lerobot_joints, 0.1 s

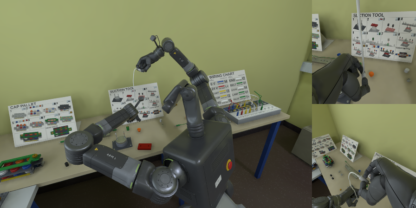R joints 138 37 -66 76 -78 86 -115, 531 -112 1252, 0 64 -77, 100 0 0, 1, tips 18 34 106, 19 56 107, 6 45 63, -10 43 56, -22 42 51. L joints 125 29 -97 109 69 -55 104, 539 -49 946, 2 -54 -84, -100 0 -3, 2, tips 17 -33 106, 19 -56 108, 7 -44 73, -10 -40 65, -22 -39 59. Torso joints 140. Base. Camera -166 460 1496, 63 -62 -46, -72 -69 -6
{"right_j1.pos": 137.7, "right_j2.pos": 36.7, "right_j3.pos": -66.2, "right_j4.pos": 76.0, "right_j5.pos": -78.1, "right_j6.pos": 85.9, "right_j7.pos": -114.9, "right_grip.pos": 1, "right_thumb_x.pos": 17.6, "right_thumb_y.pos": 34.0, "right_thumb_z.pos": 106.3, "right_index_x.pos": 18.8, "right_index_y.pos": 56.2, "right_index_z.pos": 107.2, "right_middle_x.pos": 6.5, "right_middle_y.pos": 44.6, "right_middle_z.pos": 63.0, "right_ring_x.pos": -9.9, "right_ring_y.pos": 43.2, "right_ring_z.pos": 56.0, "right_little_x.pos": -22.0, "right_little_y.pos": 42.1, "right_little_z.pos": 50.6, "left_j1.pos": 124.7, "left_j2.pos": 28.6, "left_j3.pos": -97.1, "left_j4.pos": 109.5, "left_j5.pos": 68.7, "left_j6.pos": -55.0, "left_j7.pos": 103.8, "left_grip.pos": 2, "left_thumb_x.pos": 17.3, "left_thumb_y.pos": -32.7, "left_thumb_z.pos": 106.0, "left_index_x.pos": 18.6, "left_index_y.pos": -55.9, "left_index_z.pos": 107.8, "left_middle_x.pos": 6.6, "left_middle_y.pos": -43.5, "left_middle_z.pos": 73.4, "left_ring_x.pos": -10.2, "left_ring_y.pos": -40.4, "left_ring_z.pos": 65.2, "left_little_x.pos": -21.6, "left_little_y.pos": -39.3, "left_little_z.pos": 58.9, "t1.pos": 140.4, "forward.pos": 0.0, "left.pos": 0.0, "turn_left.pos": 0.0}

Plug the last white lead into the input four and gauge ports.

{"right_j1.pos": 137.7, "right_j2.pos": 36.7, "right_j3.pos": -66.2, "right_j4.pos": 76.0, "right_j5.pos": -78.1, "right_j6.pos": 85.9, "right_j7.pos": -114.9, "right_grip.pos": 0, "right_thumb_x.pos": 18.3, "right_thumb_y.pos": 38.8, "right_thumb_z.pos": 103.9, "right_index_x.pos": 19.4, "right_index_y.pos": 52.1, "right_index_z.pos": 105.7, "right_middle_x.pos": 6.5, "right_middle_y.pos": 44.6, "right_middle_z.pos": 63.6, "right_ring_x.pos": -10.0, "right_ring_y.pos": 43.4, "right_ring_z.pos": 56.0, "right_little_x.pos": -21.6, "right_little_y.pos": 42.2, "right_little_z.pos": 50.5, "left_j1.pos": 124.7, "left_j2.pos": 28.6, "left_j3.pos": -97.1, "left_j4.pos": 109.5, "left_j5.pos": 68.7, "left_j6.pos": -55.0, "left_j7.pos": 103.8, "left_grip.pos": 0, "left_thumb_x.pos": 18.1, "left_thumb_y.pos": -38.7, "left_thumb_z.pos": 103.2, "left_index_x.pos": 19.4, "left_index_y.pos": -50.0, "left_index_z.pos": 104.0, "left_middle_x.pos": 6.6, "left_middle_y.pos": -43.5, "left_middle_z.pos": 70.4, "left_ring_x.pos": -10.2, "left_ring_y.pos": -40.4, "left_ring_z.pos": 62.6, "left_little_x.pos": -20.5, "left_little_y.pos": -39.3, "left_little_z.pos": 56.2, "t1.pos": 140.4, "forward.pos": 0.0, "left.pos": 0.0, "turn_left.pos": 0.0}
